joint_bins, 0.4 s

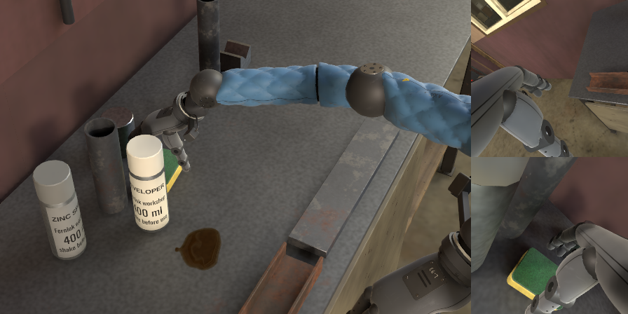R joints 59 69 -61 47 74 -46 15, 506 -736 51, 0 1 -100, 82 -58 -1, 92, tips 17 -8 124, 29 101 125, 6 101 125, -17 101 121. L joints 122 6 -84 109 86 -96 102, 362 -58 339, 0 0 -100, -100 0 0, 96, tips 17 13 122, 29 -106 124, 6 -107 125, -18 -107 121. Torso joints 552. Camera 681 366 1097, -21 -70 -69, -96 29 0

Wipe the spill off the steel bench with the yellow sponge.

120 120 129 115 132 138 122 245 128 128 128 128 128 128 128 128 128 128 128 128 128 128 128 128 128 128 128 255 128 128 128 128 128 128 128 128 128 128 128 128 128
